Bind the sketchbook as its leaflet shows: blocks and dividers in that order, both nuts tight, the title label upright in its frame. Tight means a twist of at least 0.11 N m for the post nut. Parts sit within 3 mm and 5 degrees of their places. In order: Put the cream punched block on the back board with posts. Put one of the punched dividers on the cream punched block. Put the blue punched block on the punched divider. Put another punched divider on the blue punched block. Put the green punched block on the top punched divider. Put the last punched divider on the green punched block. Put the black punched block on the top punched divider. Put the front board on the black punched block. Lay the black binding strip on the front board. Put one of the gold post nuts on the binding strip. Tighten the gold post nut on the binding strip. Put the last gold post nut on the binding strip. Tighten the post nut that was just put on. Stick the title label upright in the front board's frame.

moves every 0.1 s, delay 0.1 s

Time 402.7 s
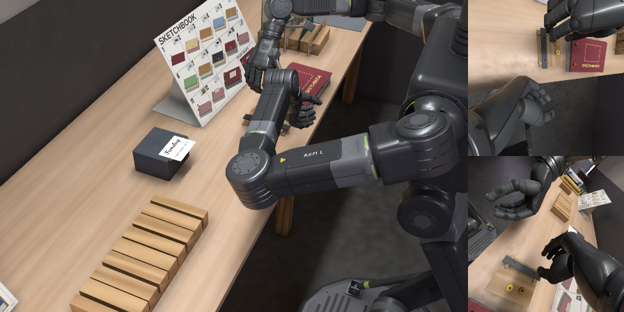C541 R521721570500600500459500409024t515527624i521567626m504567625r488567622l473569609e604674605 L552718543583538542551418474019t515470625i521436626m504437626r488436622l473434609e509688439

R501500499e499506499 L501500499e501504499
R500506498e498523496 L500506499e505520500
R500515498e497540493 L499515498e509536501
R500524498e497548492 L500524498e511545502
R500527499e497548491 L501527499e511546502
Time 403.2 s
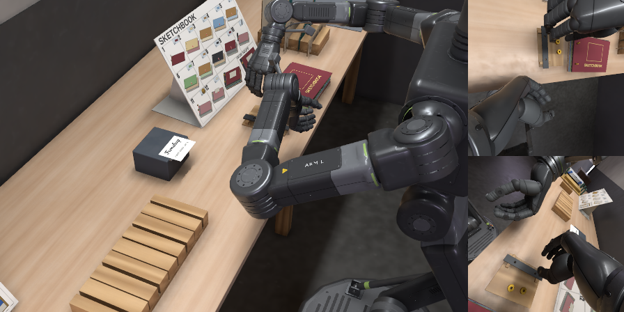C541 R522725570500600500459500409024t515527624i521567626m504567625r488567622l473569609e604682603 L552723543583538542551418474019t515470625i521436626m504437626r488436622l473434609e511696439

R501524499e497543492 L501524499e509541503
R501520499e497538494 L501521499e508537503
R500517498e496535494 L501517499e507535504
R500511498e495531495 L501511499e506532505
Re496519496 Le505519505
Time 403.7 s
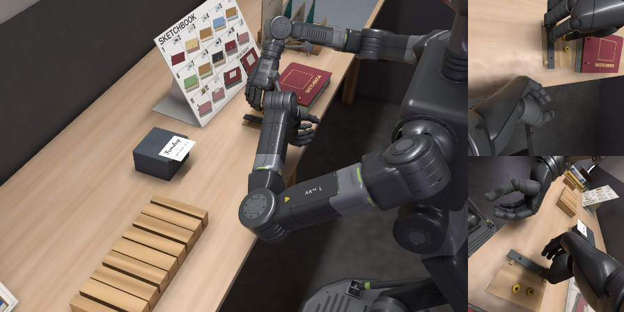C541 R522737570500600500459500409024t515527624i521567626m504567625r488567622l473569609e603704600 L552735543583538542551418474019t515470625i521436626m504437626r488436622l473434609e516717441

R501498499
hold
R501500499
hold
hold
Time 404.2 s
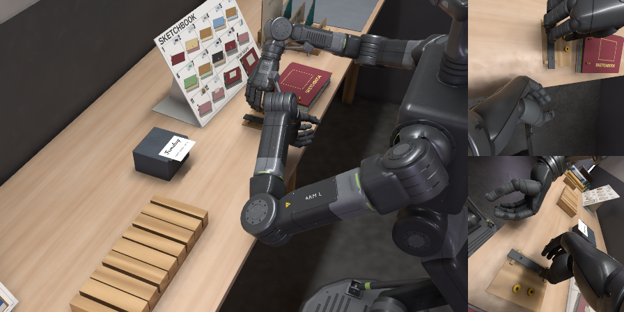C541 R522738570500600500459500409024t515527624i521567626m504567625r488567622l473569609e602709599 L553735543583538542551418474019t515470625i521436626m504437626r488436622l473434609e517722442

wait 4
Ri500501500
Rt500493502i500509502m500493495r500497498l500499500
Rt500480502i498523502m501482481r501483488l502490497
Rt500471500i495531499m502478464r502475470l506474482
Rt500470498i494528496m502488461r502477455l507471463
Rt500478497i496517496m501495474r502491460l504483457
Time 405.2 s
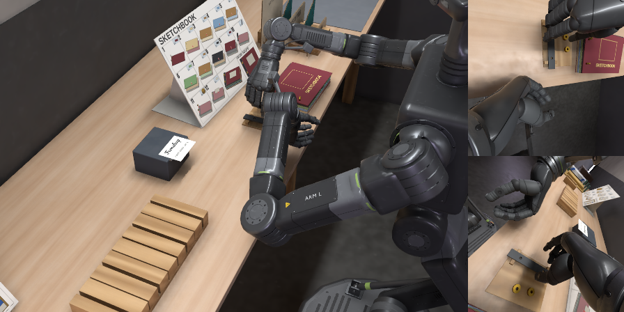C541 R522738570500600500459500409044t515509626i519589628m505548604r489549607l475555604e602709599 L552735543583538542551418474019t515470625i521436626m504437626r488436622l473434609e517722442

Rm500499489r501499480l501496474
Rm500499494r500501492l500501490
Rm500500495r500501497l500500498
R501502498t500508501i500496501l500501496
R501511498t500514502i500490502
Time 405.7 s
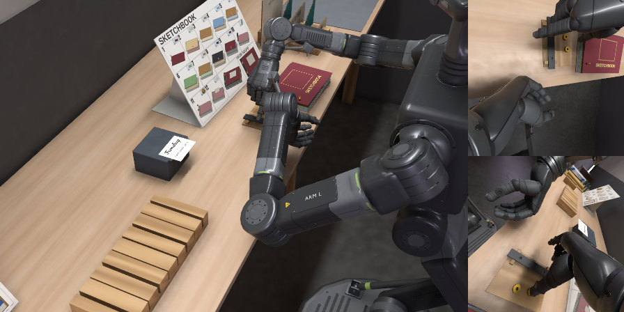C541 R522738570500600500459500409072t515488623i515606624m506544575r490540568l479538563e602709599 L552735543583538542551418474019t515470625i521436626m504437626r488436622l473434609e517722442

R502519498t500515499i500489501
R502522497t500512494i500487497
R502521497t500511487i500488491
R501518498t501511484i501487484
R501516498t501510488i501489486
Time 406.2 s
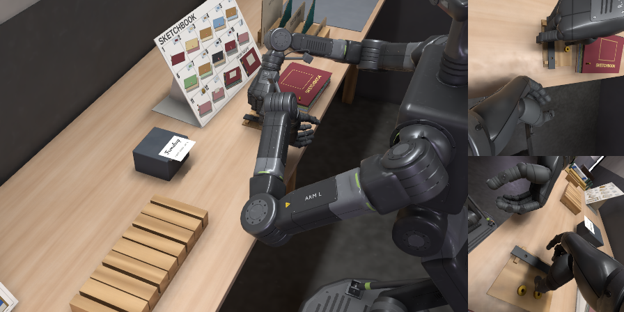C541 R522747569500600500459500409041t515509618i515587622m506544574r490540567l479539560e604713598 L552735543583538542551418474019t515470625i521436626m504437626r488436622l473434609e517722442

R501514498t501512494i501490492
R501512499t501510498i501490498
R501509499t500502499i500497499r500500499
R500505499t499496500i500499500
Rt500499500i500498500
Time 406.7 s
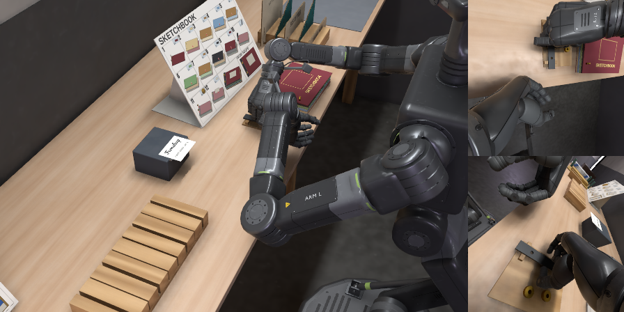C541 R523754569500600500459500409018t517524606i517570608m506544574r490540566l479539560e605716596 L552735543583538542551418474019t515470625i521436626m504437626r488436622l473434609e517722442

Rt500502500
Rt501503500i501496500
Rt501505500i501495500
Ri501495500
Ri500495500
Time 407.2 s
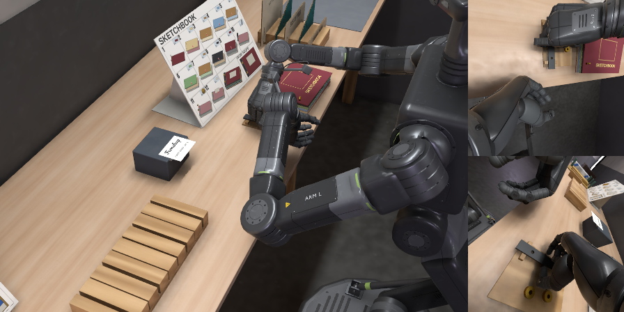C541 R522755569500600500459500409016t517524607i518567608m506543574r491540566l479539560e605716596 L552735543583538542551418474019t515470625i521436626m504437626r488436622l473434609e517722442

Rt500503500i500495500
Rt500503500i500495500
Rt500502500i500499500
Rt500501499i501497498
Rt500505497i501494496m500500497r500500497l500500497
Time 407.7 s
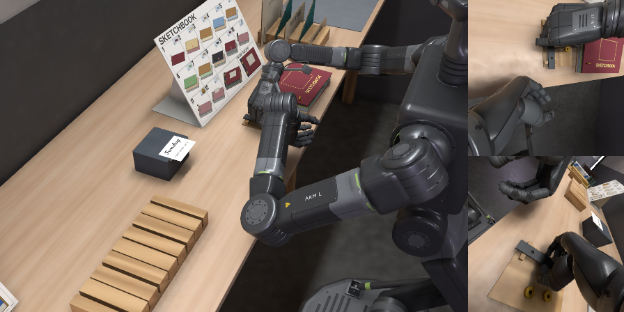C541 R522755569500600500459500409010t517528607i518562609m506543574r491540566l479539560e605716596 L552735543583538542551418474019t515470625i521436626m504437626r488436622l473434609e517722442

Rt501507496i502491495
Rm500500497r500500497
Rt501508497i502490496m500500497r499500497l501501498
Rm500500497l501501498
Ri501489495m500500497r500500497l501501498
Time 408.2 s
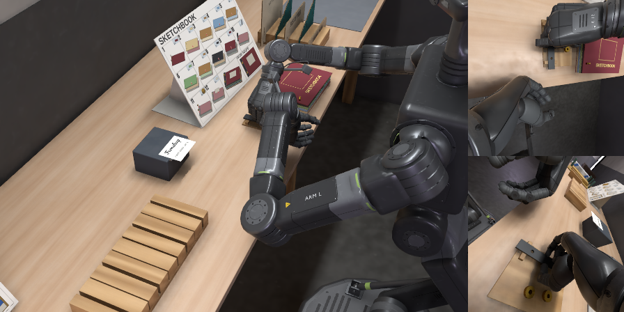C541 R522755569500600500459500409008t518530607i519562608m506543569r490540562l479540556e605716596 L552735543583538542551418474019t515470625i521436626m504437626r488436622l473434609e517722442

Rm500500497r500501497l500500498
R501498499
R500495499m500500497r500501497l500500498
R500487499
R501474500
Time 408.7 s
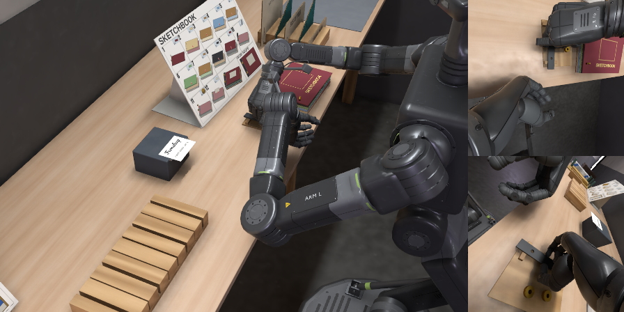C541 R522754569500600500459500409008t518529607i518562608m506544565r490541558l479540553e605716596 L552735543583538542551418474019t515470625i521436626m504437626r488436622l473434609e517722442

R505467504t500508495i502490495m500501498r499501499l500501499
R510470512500501500500
R515478521500502500500
R519488527500502500500
R521494529500502500500
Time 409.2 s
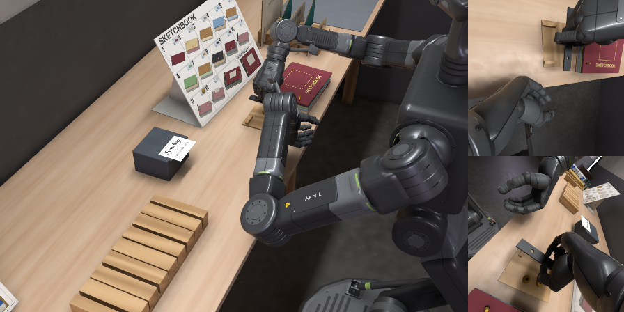C541 R527741576500600500457500410009t518529607i518562608m506545563r490542556l478541552e607710600 L552735543583538542551418474019t515470625i521436626m504437626r488436622l473434609e517722442

R522496530500502500500
R521497531500502500500
R521500530500502500500
R519503527500502500500
R514507518
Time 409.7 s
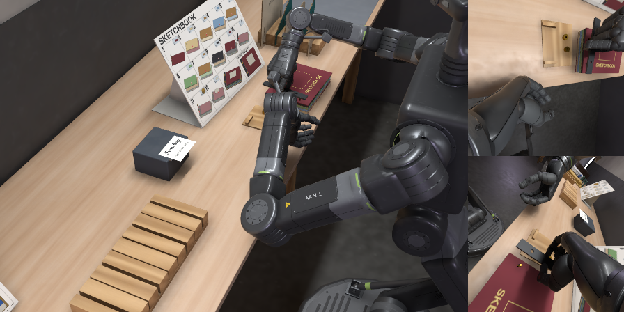C541 R538740592499600500454499411009t518529607i518562609m506545563r490542556l478541552e619707605 L552735543583538542551418474019t515470625i521436626m504437626r488436622l473434609e517722442

R508508510
R504505504501500499500 L500499498
hold
hold
R500499499
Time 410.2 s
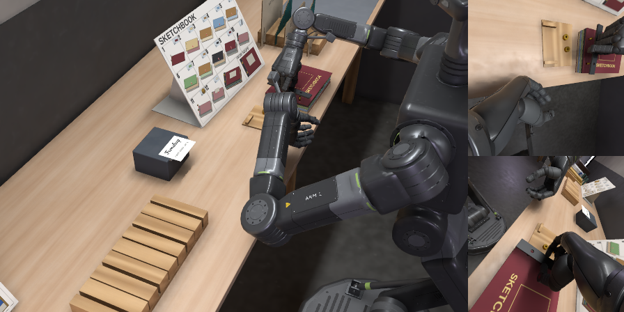C541 R541743597500600500453500412009t518529607i518562609m506545563r490542556l478541552e623707605 L552735543583538542551418474019t515470625i521436626m504437626r488436622l473434609e517722442

hold
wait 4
Rt499508495r500501499
hold
R501499498
hold
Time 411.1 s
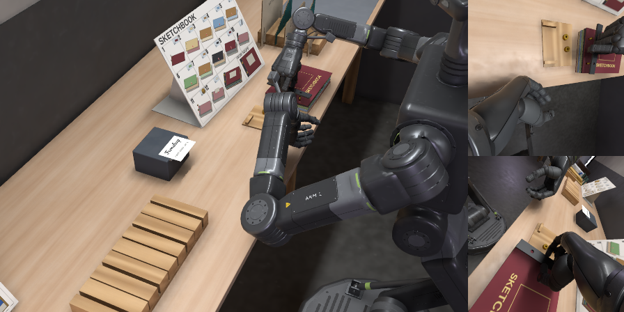C541 R541743597500600500453500411009t518530607i518562609m506545563r490543556l478541551e623707605 L552735543583538542551418474019t515470625i521436626m504437626r488436622l473434609e517722442

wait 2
R500500498500499500500
R499502497500498500500
R499503496500498500500
R500503497500498500500
R500503498
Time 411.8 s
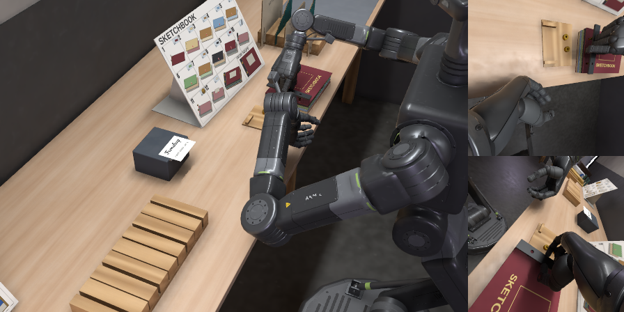C541 R541744596500600500455500411009t518530607i518562609m506545563r490543556l478541551e622708605 L552735543583538542551418474019t515470625i521436626m504437626r488436622l473434609e517722442

R500503499
R500502499
R501502499
R501504499
R501505499
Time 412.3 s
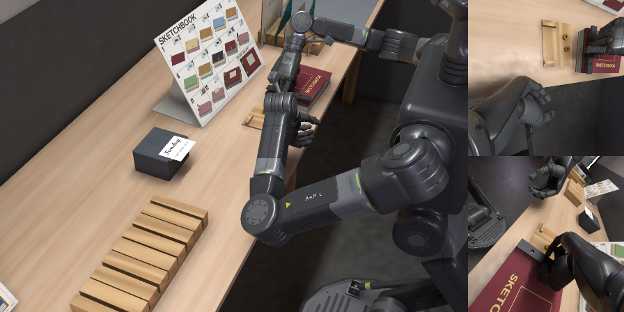C541 R540746596500600500456500410009t518530607i518562609m506545563r490543556l478541551e622708604 L552735543583538542551418474019t515470625i521436626m504437626r488436622l473434609e517722442

hold
hold
R500504498500499500500
hold
hold
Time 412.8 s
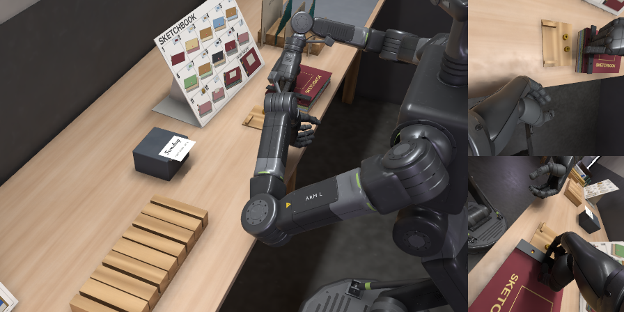C541 R540746596500600500457500410008t518530606i518561607m506545563r490543556l478541551e622708604 L553735543583538542551418474019t515470625i521436626m504437626r488436622l473434609e517722442

R500500498
R501497499
R500498499500502500500
R500499500500504500500
R501501500
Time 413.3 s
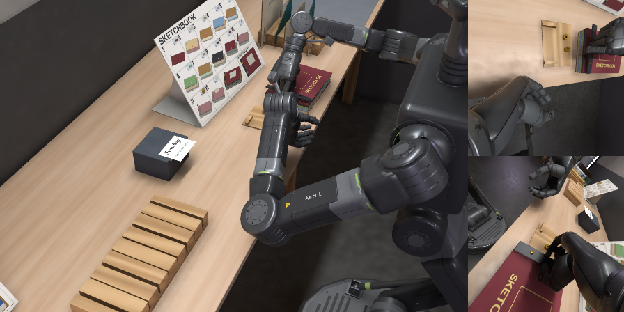C541 R540746596500600500455500411007t517530607i518560607m506545563r490543556l478541551e622708604 L552735543583538542551418474019t515470625i521436626m504437626r488436622l473434609e517722442

R501502499
R501504499
R501505499i501492498
R501507499
R501508499
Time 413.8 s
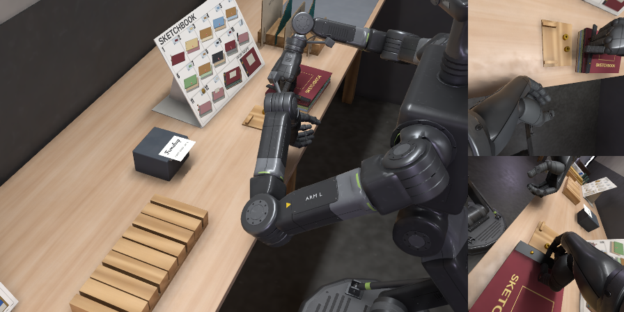C541 R540747596499600500454500411007t517530607i518560607m506545563r490543556l478541551e623709604 L553735543583538542551418474019t515470625i521436626m504437626r488436622l473434609e517722442

hold
R500508499
hold
hold
R501508498
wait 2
R501508499500500499500
hold
R501510500500501499500
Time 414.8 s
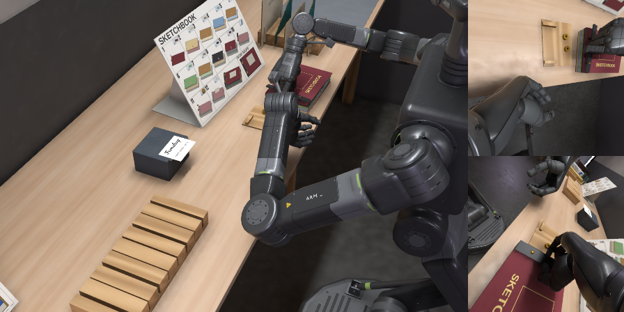C541 R540747596499600500453500412007t517531606i518561607m506545563r490543556l478541551e623709604 L553735543583538542551418474019t515470625i521436626m504437626r488436622l473434609e517722442

R501511500
R501511499
R501511499
hold
hold
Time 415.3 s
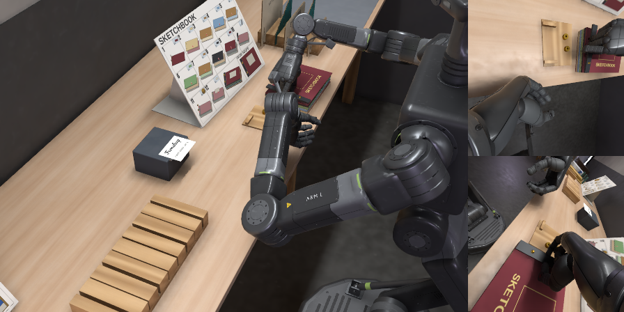C541 R541748596499600500452500412007t517532605i518563608m506545563r490543556l478541551e623709604 L553735543583538542551418474019t515470625i521436626m504437626r488436622l473434609e517722442

Rt501505499i502489495
Rt501505499i501493497
Ri501493498
Rt501506498
hold
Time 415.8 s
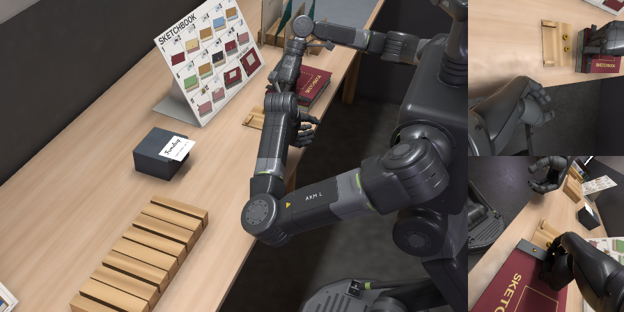C541 R541749596499600500453500412001t518534605i519556607m506545562r490543556l478541551e623709604 L553735543583538542551418474019t515470625i521436626m504437626r488436622l473434609e517722442

hold
Rt500506498
Rt500502498i500499498m500500502r500499502l500500501
Rt500496500i499507500m500499504r500498506l501498503
Rt499491501i498513501m500499509r500499506l500498505
R500503498t499490502i498514501m500499507r500498508
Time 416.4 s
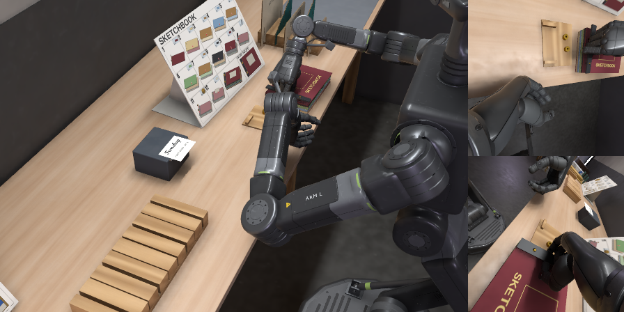C541 R541750597499600500453500412002t518534605i519557607m506545564r490542558l478541553e623709604 L553735543583538542551418474019t515470625i521436626m504437626r488436622l473434609e517722442

Rt499492502i498513502m500500505r500499505
Rt500494501i499510501m500500505l500500502
Rm500500506r500500501
R501501499t500498501i500499500l501500503
R501495499t500502500i500496499m500500503l501500502e500495502
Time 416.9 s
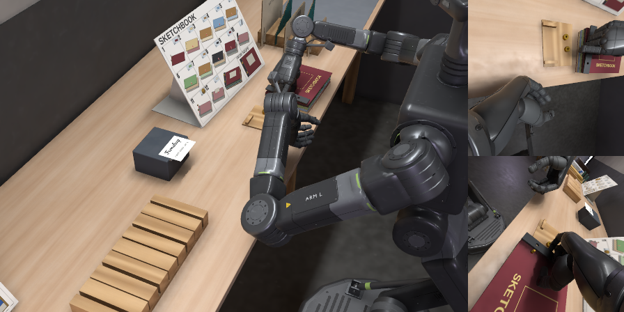C541 R540749596499600500453500412020t517524606i517574608m506543571r490540566l478539558e623709604 L552735543583538542551418474019t515470625i521436626m504437626r488436622l473434609e517722442

R499487498t500506499i501493498m500500499r500500497l501500499
R493477495500499500500t500508498i501492497m500500497l501500497
R487472490t501505499i501495499m500500497r500500497
R478479485500498500500t500497501i499501502m500500503r500500502l500500502
R471491481500497500500i499503502r500500502l500500502
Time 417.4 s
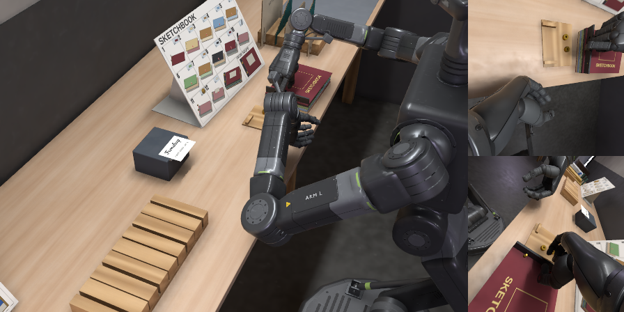C541 R538742595500600500453500412009t517530605i518565605m506543571r490540563l479539557e620707605 L552735543583538542551418474019t515470625i521436626m504437626r488436622l473434609e517722442

R469503480500496500500r500500502
R471508482500497500500r500500501l500500501
R477509485500498500500
R485507490501498501500
R492504494
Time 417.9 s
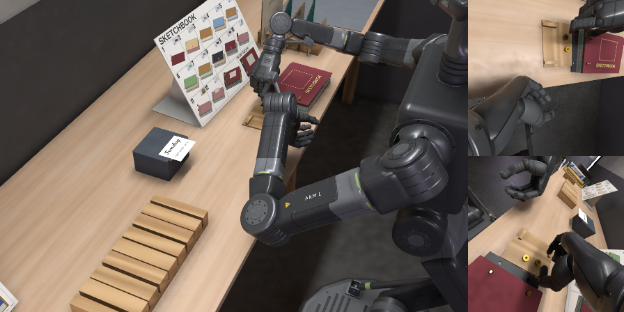C541 R523743586500600499458500409016t517525606i517568608m506543575r490540566l479539559e604709600 L552735543583538542551418474019t515470625i521436626m504437626r488436622l473434609e517722442

R497501497
R499499498500500500500
hold
hold
hold
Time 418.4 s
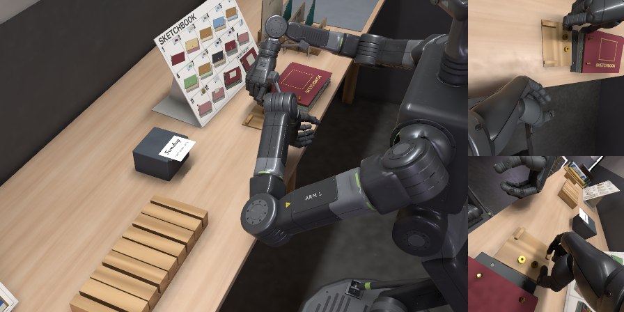C541 R521744585500600500459500409016t517525606i517568608m506543575r490540566l478539559e602709599 L552735543583538542551418474019t515470625i521436626m504437626r488436622l473434609e517722442

R501495509504501499500
R501492521509501498500
R501490530513502497500
R501491534515502497500
R501493537516502496500
R501496537516502496500
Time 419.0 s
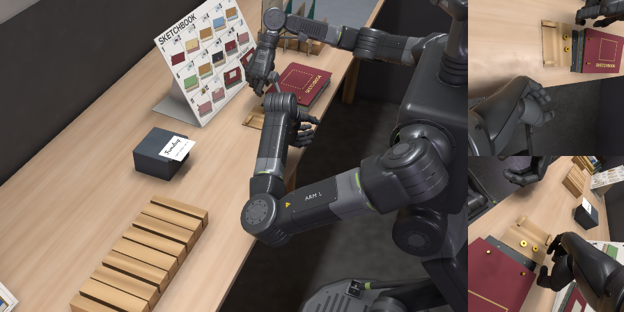C541 R521741597504599516457516411016t517525606i517568608m506543575r490540566l478539559e600704601 L552735543583538542551418474019t515470625i521436626m504437626r488436622l473434609e517722442

R501499531515502497500
R501501523512501498500
R501500513
R501499504502500499500
hold
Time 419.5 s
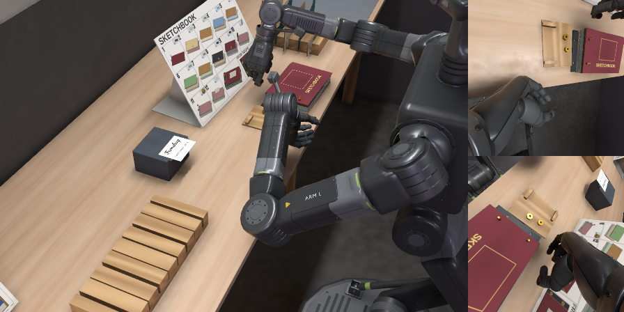C541 R522741613509593537457537418016t517525606i517568608m506543575r490540566l478539559e598699601 L552735543583538542551418474019t515470625i521436626m504437626r488436622l473434609e517722442

hold
hold
Rt501498504i499504506m500500504r500500501
Rt501489513i500515515m499504521r500499513l501498505
Rt502475517i502528516m498527542r498510539l501500526
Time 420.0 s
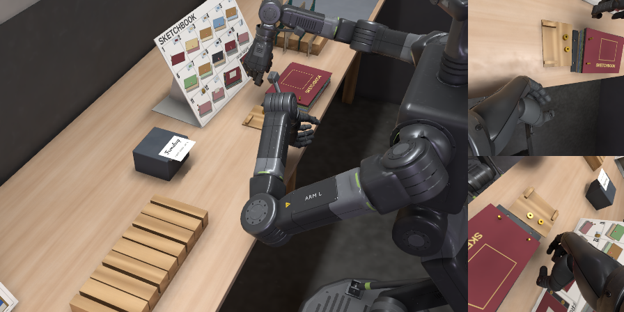C541 R522741613510592537457537418018t517524609i516571612m506543577r490540567l479539560e598699601 L552735543583538542551418474019t515470625i521436626m504437626r488436622l473434609e517722442

Rt498469512i504530509m498552544r495544553l497524546
Rt498475504i504518502m499551527r496567539l492560538
Rt497487499m500533508l492562515
Rt499495499i501502500m500518500r502522500l496536497
Ri501502499m500509499r502508498l500514494
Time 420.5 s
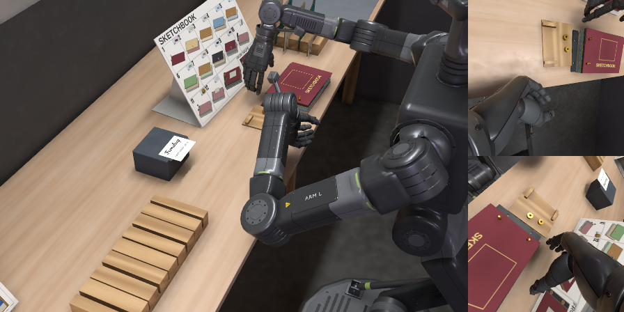C541 R522741613510592537457537418096t516490624i520604625m504597626r486599623l472590609e598699601 L552735543583538542551418474019t515470625i521436626m504437626r488436622l473434609e517722442

hold
R501502498l500504498
R501508498
R501512498
R501514498
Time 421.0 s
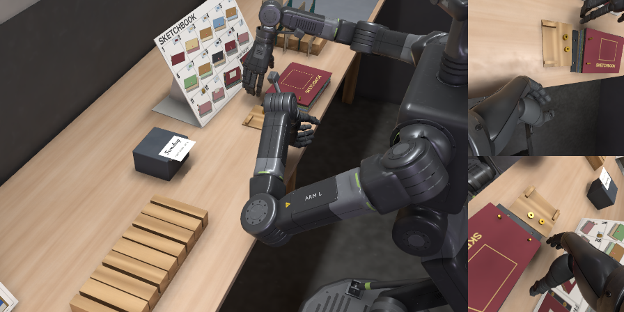C541 R522743613510592537457537418096t516488623i521606624m504606625r488607621l472604602e598700601 L552735543583538542551418474019t515470625i521436626m504437626r488436622l473434609e517722442

R502513498
R502509499
R502505499
R504502497
R506499496
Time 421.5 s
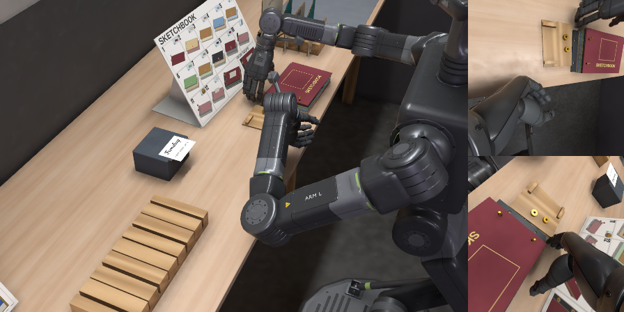C541 R522749612510592537457537418096t516488623i521606624m504606625r488607621l472604602e599702601 L552735543583538542551418474019t515470625i521436626m504437626r488436622l473434609e517722442

R506499496
R508499495e509498505
R512499493e514499506
R516499492
R516499491
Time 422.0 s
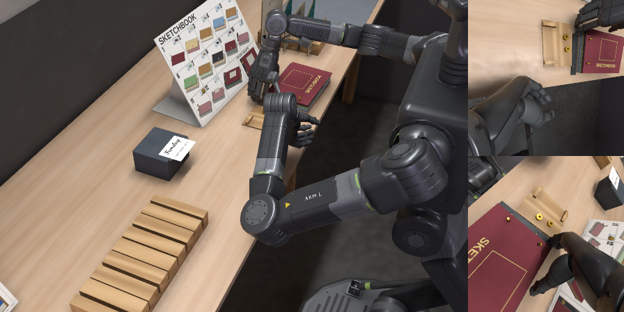C541 R527749610510592537457537418096t516488623i521606624m504606625r488607621l472604602e604702603 L552735543583538542551418474019t515470625i521436626m504437626r488436622l473434609e517722442

R516499490
R516499490
R516499491
R516499492
R516499491
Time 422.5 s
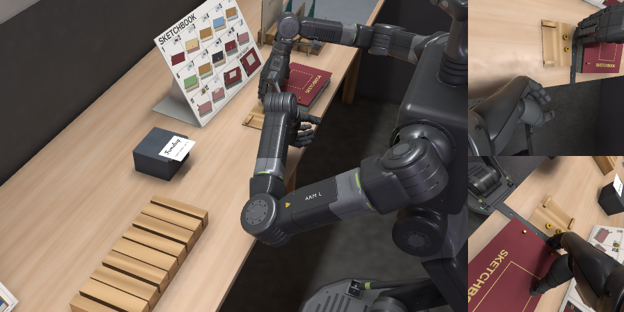C541 R535749606510592537457537418096t516488623i521606624m504606625r488607621l472604602e613703605 L552735543583538542551418474019t515470625i521436626m504437626r488436622l473434609e517722442

R516499490m501501501
R516499491
R515499492
R513499493
R508500495
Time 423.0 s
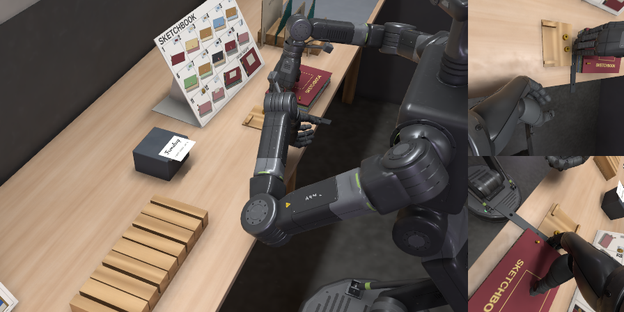C541 R543749602509593537457537418096t515488623i521606624m504606626r488607621l472604602e621703607 L552735543583538542551418474019t515470625i521436626m504437626r488436622l473434609e517722442

R503496497m500501499
R501488497
R503480493498500501500
R508479487494500502500m500499500
R513484481490501503500m500499500
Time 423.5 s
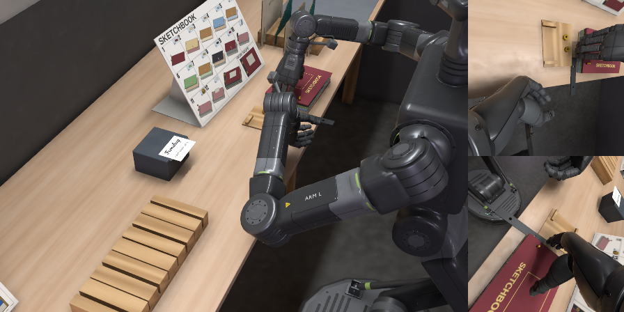C541 R545744599509593535456535417096t515488623i521606624m504607625r488607621l472604602e623702607 L552735543583538542551418474019t515470625i521436626m504437626r488436622l473434609e517722442

R516492476486501503500
R518498473485501504500
R519502471484501504500
R518503473485500504500
R515503477487500503500
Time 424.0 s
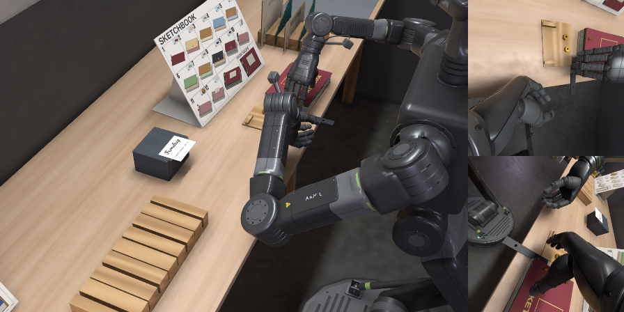C541 R554742586503599510454511412096t515488623i521606624m504606625r488607621l472604602e635701608 L552735543583538542551418474019t515470625i521436626m504437626r488436622l473434609e517722442

R510501484491500502500
R505500491
hold
hold
hold
hold
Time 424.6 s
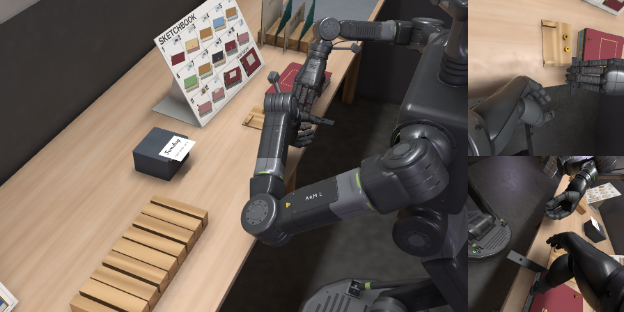C541 R557743580500600500454500411096t515488623i521606624m504606625r488607621l472604602e641700607 L552735543583538542551418474019t515470625i521436626m504437626r488436622l473434609e517722442

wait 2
Ri499500500m500487500r500495501
Ri497500500m500461491r500472499l502485506
Ri495500500m501444468r501440478l505454502
Ri495500500m502455454r502442452l507437477
Rm502478461r503467452l505454454
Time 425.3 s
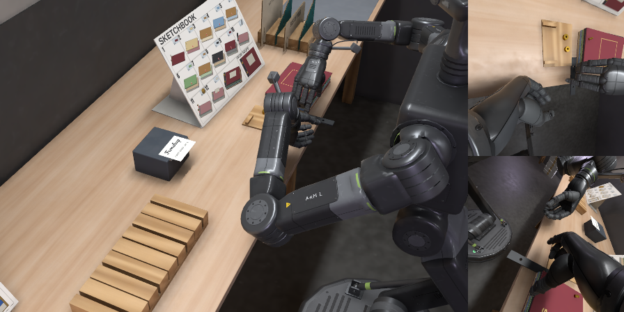C541 R557743580500600500454500411078t515488623i517606624m505555604r487558610l474570608e641700607 L552735543583538542551418474019t515470625i521436626m504437626r488436622l473434609e517722442

Rr502492471l502482459
Rl500501480
Rm500500498r500500494l501500495
R500500499500500501500t500508501i500496501l501501497
R501504499501499502500t500509501i500490502r500501497
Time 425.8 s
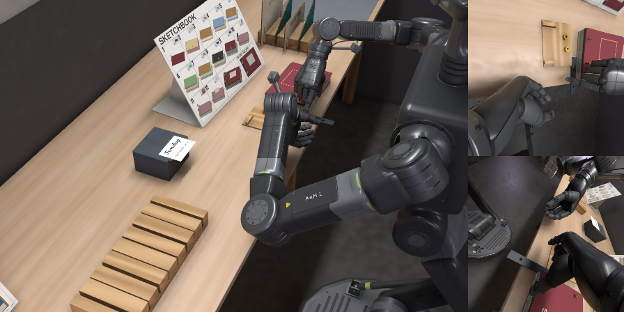C541 R557743580500600500454500411071t516488623i515606624m506544575r490540568l479538562e641700607 L552735543583538542551418474019t515470625i521436626m504437626r488436622l473434609e517722442

R502508499501499502500t500511501i500489502
R502510499501499502500t500510498i500487497
R502510499501498502500t500511492i500489492
R502509499502498502500t500513485i500489487
R501509499501498502500t500511485i501489486
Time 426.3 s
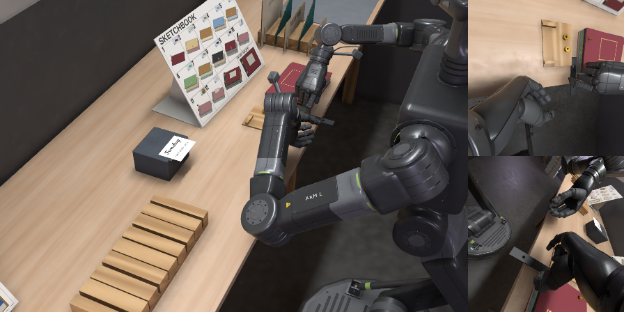C541 R558748580496600502456500410042t516508620i515585620m506544574r490540566l479539560e643700607 L553735543583538542551418474019t515470625i521436626m504437626r488436622l473434609e517722442

R501510498501499502500t501510490i501489490
R501511498501499502500t501511495i501490495
R501512499t500504499i500500498
R500513499t500503499i500497499m500500499r500500499l500500499
R500514499t500499500i500496500m500499500r499500500l500499500
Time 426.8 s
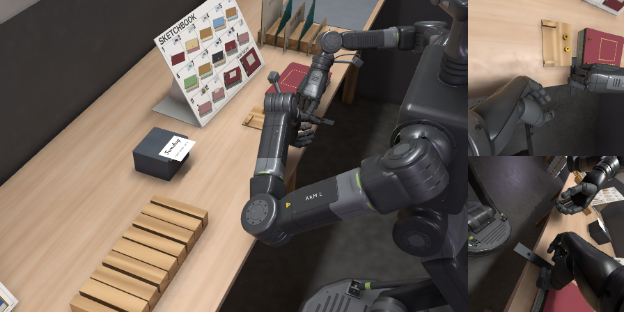C541 R558754580494600503458500409022t516522607i517573607m506544574r490540566l479539560e644702606 L553735543583538542551418474019t515470625i521436626m504437626r488436622l473434609e517722442

R500512499t500501500i500496501m500500501
R500508499t500503500i500498501m500500501r500500501
R500505499t500503499i500498499m500500499r501500500l500500499
Rt500500499i500499500m500500499l500501500
Rt500499500i500499500
